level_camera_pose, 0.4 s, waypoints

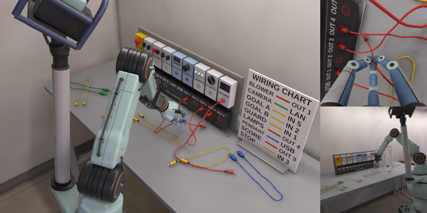R 98 977 1222, 59 77 25, -71 64 -30, 0, tips 0 -9 149, 7 4 149, -6 3 148. Base. Camera 1044, 0 59 81, 100 1 0
R525744556559577525429564470000t500500500i500500500m500500500 B500500500

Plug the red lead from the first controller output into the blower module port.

R521733555560577523429564472006t500515492i480489488m517491490
